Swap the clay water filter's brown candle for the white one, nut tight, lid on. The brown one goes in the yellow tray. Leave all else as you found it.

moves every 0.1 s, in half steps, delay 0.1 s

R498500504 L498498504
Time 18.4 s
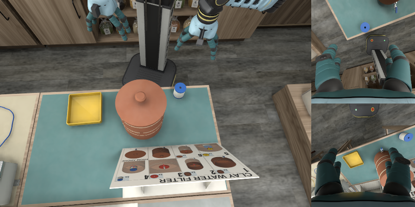C566 R467621379500600500595500470112t519434631i519566631m481566631r481434631e407593417 L545628364500600500404500529112t519566631i519434631m481434631r481566631e607599400

R498494504 L498494504
R498480504e500482500 L500480502e498484498
R498460502e502464498 L500460502e498466498
R500442502e502446498 L500442502e496450496
R500436504e502442498 L498436504e496446496
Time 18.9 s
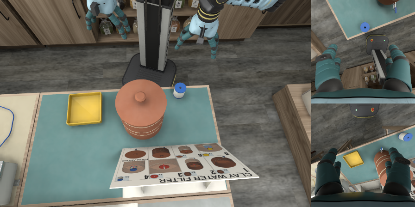C566 R467618379499600500595501470112t519434631i519566631m481566631r481434631e407588417 L545624364500600500404500529112t519566631i519434631m481434631r481566631e607595400

R500436504e502440498 L498436504e496444496
R498444504e500444500 L498444504e498446498
R498460502e498454502 L498458504e500450502
hold
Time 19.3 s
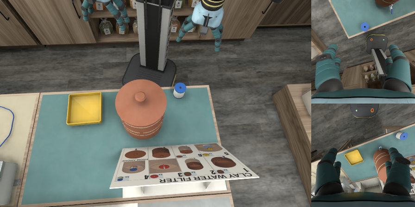C566 R467608379499600500595501470112t519434631i519566631m481566631r481434631e407579417 L545615364500600500404500529112t519566631i519434631m481434631r481566631e607586399

hold
hold
L500498502
hold
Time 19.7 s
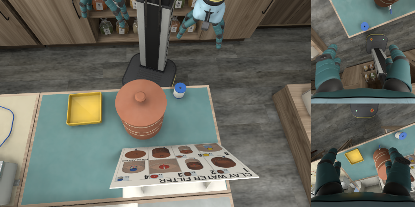C566 R467606378499600500595501470112t519434631i519566631m481566631r481434631e407578417 L545613364500600500404500529112t519566631i519434631m481434631r481566631e607584400

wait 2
B502500502
B508500509
B518501519
B529502530
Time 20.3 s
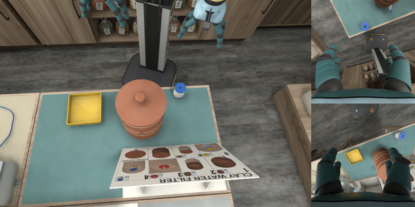C566 R468606377499600500596500472112t519434631i519566631m481566631r481434631e407578411 L546613364500600500404500528112t519566631i519434631m481434631r481566631e608584399

B538503538
B545503546
B550504551
B552504553
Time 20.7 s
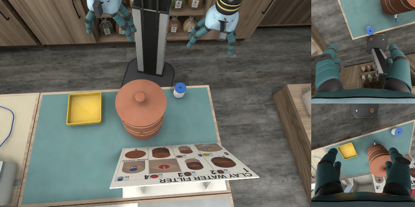C566 R476606356500600500599500483112t519434631i519566631m481566631r481434631e413578382 L555613352500600500401500516112t519566631i519434631m481434631r481566631e613584395

B552504553
B549504551
B544504546
B538503539
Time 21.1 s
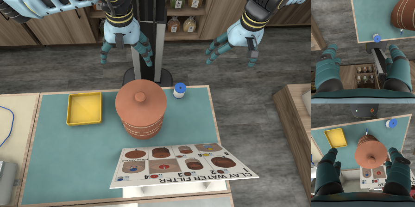C566 R491606333499600500600501498112t519434631i519566631m481566631r481434631e423578349 L569613341500600500400500501112t519566631i519434631m481434631r481566631e620584393

B529502530
B519501520
B509500509
hold
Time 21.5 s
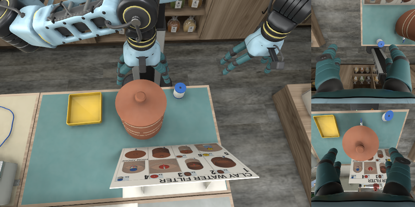C566 R500606321499600500600501506112t519434631i519566631m481566631r481434631e429578336 L578613335500600500400500493112t519566631i519434631m481434631r481566631e623584392

hold
hold
hold
hold
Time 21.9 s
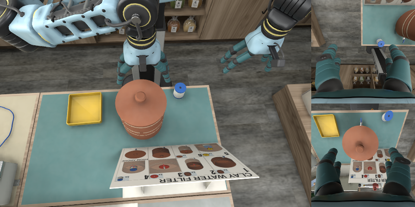C566 R499606322500600500600500506112t519434631i519566631m481566631r481434631e429578336 L577613337500600500400500493112t519566631i519434631m481434631r481566631e622584392

R496506498t500505500i500495500m500495500r500505500
R493512501t500511500i500489500m500489500r500511500e488494501
R489522500t500512500i500489500m500489500r500511500e484488502
R488530497t500511500i500489500m500489500r500511500e479480502
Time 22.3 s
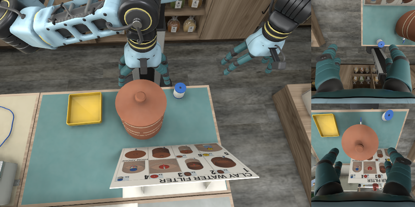C566 R499607321499600500600501506100t519442631i519558632m481558632r481442632e428577336 L577613336500600500400500493112t519566631i519434631m481434631r481566631e623584392

R487536494t500511500i500489500m500489500r500511500e477480503
R486540492t500511500i500489500m500489500r500511500e474482504
R486540492t500511500i500490500m500490500r500510500e480494504
R486540492t500504500i500490500m500490500r500510500e485506504
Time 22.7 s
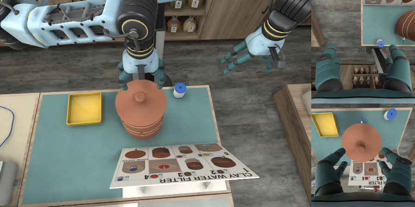C566 R498613320499600500600501506073t519456631i519546632m481546632r481454632e425575337 L577613336500600500400500493112t519566631i519434631m481434631r481566631e622584392

R486538492t500504500i500496500m500496500r500504500e489512504
R487538494t500503500i500496500m500496500r500504500e489514504
R489534495t500504499i500495499m500495499r500505499
R491528496t500513498i500480497m500480497r500520497
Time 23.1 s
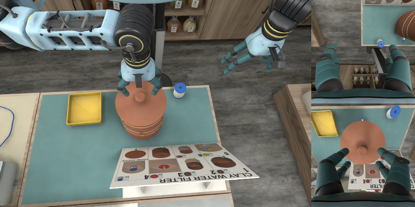C566 R496620319499600500600501506061t519462631i519539632m481539632r481461632e423576337 L577613336500600500400500493112t519566631i519434631m481434631r481566631e623584392

Rt500505499i500493499m500493499r500507499
Rt500497500i500504500m500504500r500496500
Rt500493501
hold
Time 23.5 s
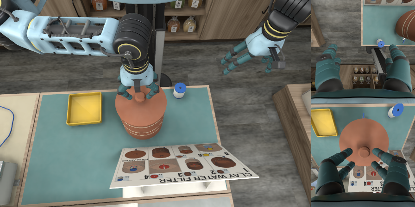C566 R495622318500600500600500506051t519466630i519532631m481532631r481468631e422577337 L577613336500600500400500493112t519566631i519434631m481434631r481566631e623584392

hold
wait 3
R497498503
R496498505
hold
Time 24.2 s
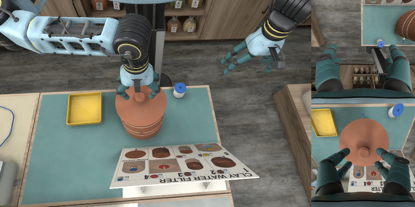C566 R495622318499600500600501506058t519463631i519537631m481537631r481463631e422577337 L577613336500600500400500493112t519566631i519434631m481434631r481566631e623584392

hold
hold
R497504503t500501500i500498500m500498500r500502500
R497510501i500499500m500499500r500501500
R499518502t500506499i500491499m500491499r500509499
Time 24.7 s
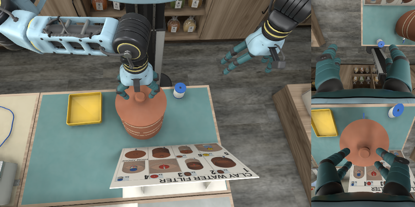C566 R495623318499600500600501506056t519464631i519536631m481536631r481464631e422578338 L577613336500600500400500493112t519566631i519434631m481434631r481566631e623584392

R499522502t500504500i500496500m500496500r500504500
R501524503t500507499i500490499m500490499r500510499
R501524503t500503501i500499501m500499501r500501501
R501526503t500506499i500491499m500491499r500509499
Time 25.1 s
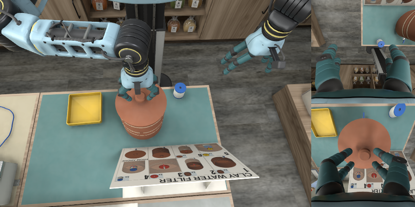C566 R495627318499600500600501506042t519470631i519528630m481528630r481472630e422579338 L577613336500600500400500493112t519566631i519434631m481434631r481566631e623584392

R501526503t500500501i500500501m500500501r500500501
R499524502i500501500m500501500r500499500
R498518504t500499501
R498510504499500497500i500502500m500502500r500498500
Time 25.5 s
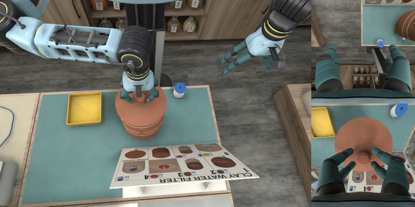C566 R496631318499600500600501506041t519471631i519528631m481528631r481472631e422581338 L577613336500600500400500493112t519566631i519434631m481434631r481566631e623584392

hold
hold
Rt500506499i500496500m500496500r500504500
hold
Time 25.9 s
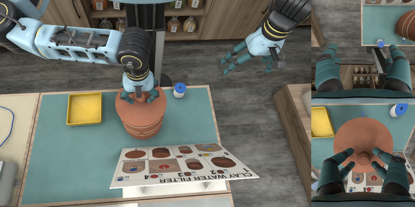C566 R496631318500600500600500506039t519473631i519528631m481528631r481472631e422582338 L577613336500600500400500493112t519566631i519434631m481434631r481566631e623584392

Rt500506499i500495500m500495500r500505500
Rt500504500i500496500m500496500r500504500
Rt500504500i500496500m500496500r500504500
Rt500504500i500496500m500496500r500504500
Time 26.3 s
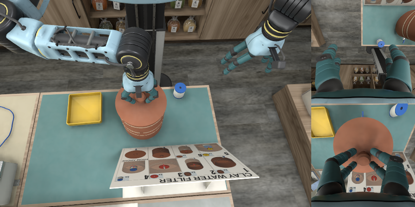C566 R496631318500600500600500506027t519480631i519523631m481523631r481477631e422582338 L577613336500600500400500493112t519566631i519434631m481434631r481566631e623584392

Rt500504500i500496500m500496500r500504500
Rt500504500i500496500m500496500r500504500
Rt500504500i500496500m500501500r500504500
Rt500504500i500496500m500501500r500501500
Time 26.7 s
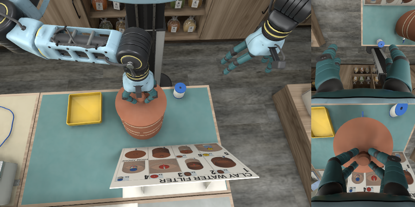C566 R496631318500600500600500506017t519485631i519518631m481520631r481481631e422582338 L577613336500600500400500493112t519566631i519434631m481434631r481566631e623584392

Rt500504500i500496500r500499500
Rt500504500i500496500
Rt500504500i500496500
Rt500504500i500496500
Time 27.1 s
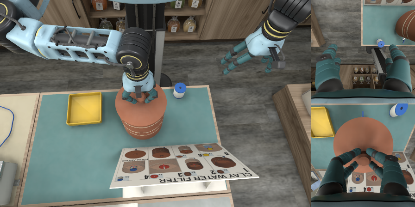C566 R496631318500600500600500506008t519489631i519514631m481521631r481480631e422582338 L577613336500600500400500493112t519566631i519434631m481434631r481566631e623584392

Rt500499500i500496500
Rt500502499i500496499m500496499r500504499
Rt500508497i500489495m500487496r500513496
R497500501t500514494i500482491m500479492r500521492
Rt500513493i500480489m500478491r500522490
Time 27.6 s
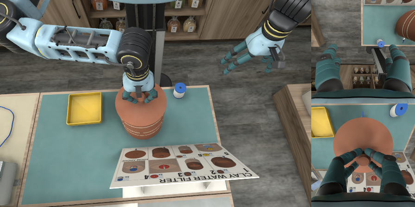C566 R496631318500600500600500506000t519494629i519508629m481519630r481483631e422582338 L577613336500600500400500493112t519566631i519434631m481434631r481566631e622584392

Ri500483491
Rt499508495
Rr500521491
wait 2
R497494501t500512494i500479488m500474488r500526487
R497488501t500513493i500478486m500473486r500527486
R499482502
R498474504t499515491i500475483m500469483r500531483
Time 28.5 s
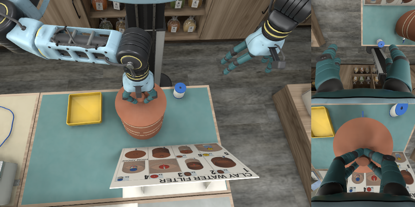C566 R496631318500600500600500506000t519496628i519507629m481518630r481483630e422581338 L577613336500600500400500493112t519566631i519434631m481434631r481566631e622584392

R498470505t499517489i500472480m500466480r500535479
R498468505t499519488i500469477m500463477r500538476
R498466504
R498466504
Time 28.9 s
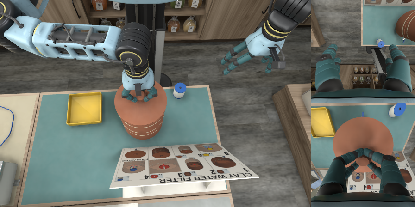C566 R496627318500600500600500506000t519496628i519506629m481517630r481483630e422580338 L577613336500600500400500493112t519566631i519434631m481434631r481566631e623584392

R499470502
R499476502
R498482504
R497488503
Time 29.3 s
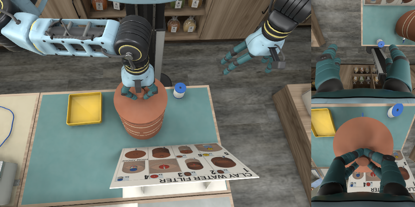C566 R496623318500600500600500506000t519496628i519506629m481517630r481483630e422578338 L577613336500600500400500493112t519566631i519434631m481434631r481566631e623584392

hold
hold
hold
R490496502
R482494501
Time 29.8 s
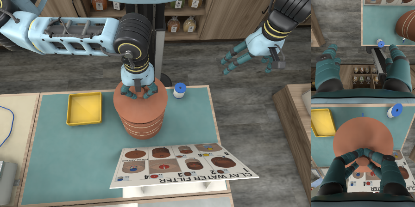C566 R496622318500600500600500506000t519496628i519506629m481517630r481483630e422578338 L577613336500600500400500493112t519566631i519434631m481434631r481566631e623584392

R468494499
R458494496
R443494494
R433494492
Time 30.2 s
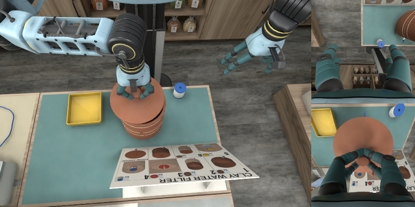C566 R491622318501600500600499506000t519496628i519506629m481517630r481483630e417578339 L577613336500600500400500493112t519566631i519434631m481434631r481566631e623584392

R426494493
R424494494e442494527
R424494494e444488528
R424494493
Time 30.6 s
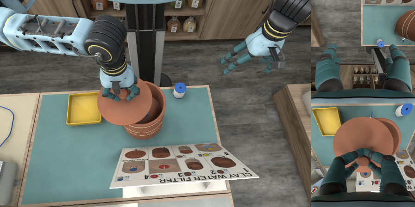C566 R480622316501600500600499506000t519496628i519506629m481517630r481483630e408578343 L577613336500600500400500493112t519566631i519434631m481434631r481566631e623584392

R424494493
R424494493
R424494493
R426492493499500502500
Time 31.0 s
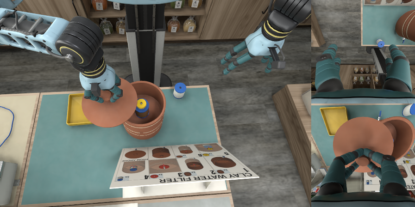C566 R468622314501600500600499506000t519496628i519506629m481517630r481483630e399577349 L577613336500600500400500493112t519566631i519434631m481434631r481566631e623584392

R424492493
R424492493
R425492491
R425494491
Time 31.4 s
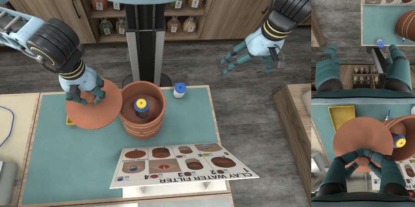C566 R457621313500600499600500506000t519496628i519506629m481517630r481483630e392576355 L577613336500600500400500493112t519566631i519434631m481434631r481566631e623584392

R427496492
R428500490
R430506486
R434514481
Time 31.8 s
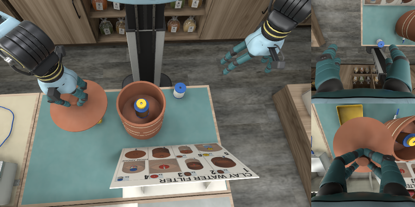C566 R445622311500600500600500506000t519496628i519506629m481517630r481483630e387576361 L577613336500600500400500493112t519566631i519434631m481434631r481566631e623584392

R441526476
R451536472
R466546467e503508497
R479552464e513512486
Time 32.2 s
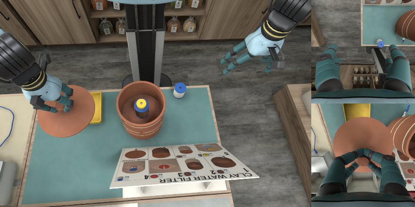C566 R436627306500600500600500506000t519496628i519506629m481517630r481483630e385577363 L577613336500600500400500493112t519566631i519434631m481434631r481566631e622584391

R491556465499500502500e518514480
R498558466e521518477
R500558465e525522474
R504558467e524520476
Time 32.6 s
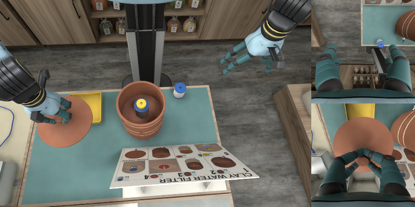C566 R434636300500600500600500506000t519496628i519506629m481517630r481483630e388579360 L577613336500600500400500493112t519566631i519434631m481434631r481566631e623584392

R504560467
R505558465
R504560467
R503560469
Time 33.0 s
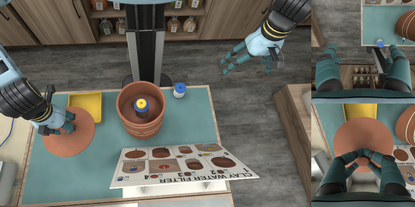C566 R434646294500600500600500506000t519496628i519506629m481517630r481483630e392583356 L577613336500600500400500493112t519566631i519434631m481434631r481566631e623584392

R503562473
R503564477
R505566480
R503566484
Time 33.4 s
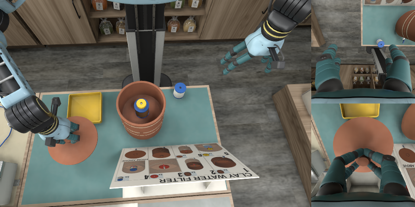C566 R434657289500600500600500506000t519496628i519506629m481517630r481483630e396587353 L577613336500600500400500493112t519566631i519434631m481434631r481566631e623584392

R503568488
R504568491
R502570495
R503568499
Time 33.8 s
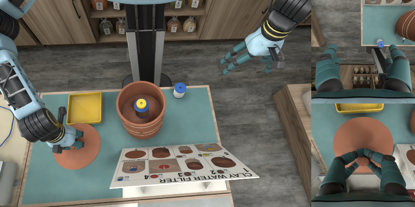C566 R435669287500600500600500506000t519496628i519506629m481517630r481483630e401592352 L577613336500600500400500493112t519566631i519434631m481434631r481566631e623584392

R502562501
R501552503
R501540503
R503528503
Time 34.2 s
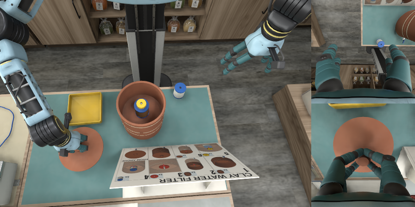C566 R435679287500600500600500506000t519496628i519506629m481517630r481483630e405597351 L577613336500600500400500493112t519566631i519434631m481434631r481566631e623584392

R503514503
hold
hold
hold
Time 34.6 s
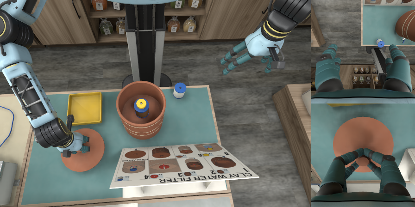C566 R435682287499600500600501506000t519496628i519506629m481517630r481483630e406598351 L577613336500600500400500493112t519566631i519434631m481434631r481566631e623584392

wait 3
R503494503
Re505494494
hold
hold
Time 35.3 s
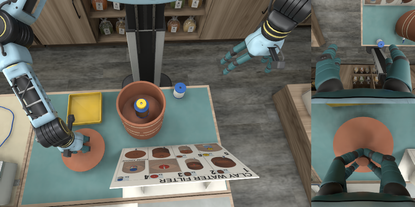C566 R435682287499600500600501506000t519496628i519506629m481517630r481483630e406597351 L577613336500600500400500493112t519566631i519434631m481434631r481566631e623584392

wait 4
R499496502
R499498502
R501502503
R501504503
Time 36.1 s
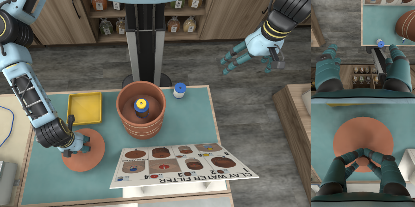C566 R435683287500600500600500506000t519496628i519506629m481517630r481483630e406597351 L577613336500600500400500493112t519566631i519434631m481434631r481566631e623584392

R501504503
R498506504
R498506504
R498506504
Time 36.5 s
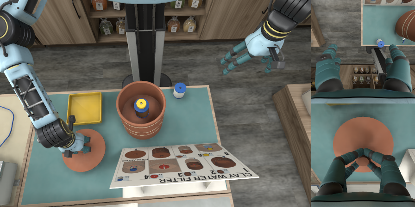C566 R435684287500600500600501506000t519496628i519506629m481517630r481483630e407598351 L577613336500600500400500493112t519566631i519434631m481434631r481566631e623584392

R501506503
R501506503
R501506503
R501504503
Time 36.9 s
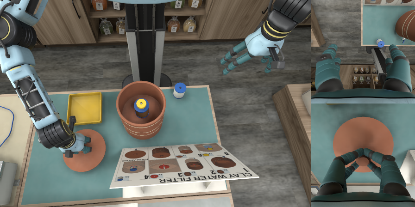C566 R435686287500600500600500506000t519496628i519506629m481517630r481483630e408599351 L577613336500600500400500493112t519566631i519434631m481434631r481566631e623584392

R501504503
R501504503
R499506502
R499506502
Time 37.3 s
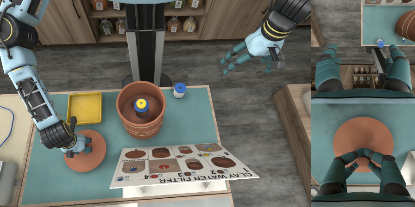C566 R435688287500600500600500506000t519496628i519506629m481517630r481483630e409600350 L577613336500600500400500493112t519566631i519434631m481434631r481566631e623584392

R499506502
R501506503
R500508504
R501494503
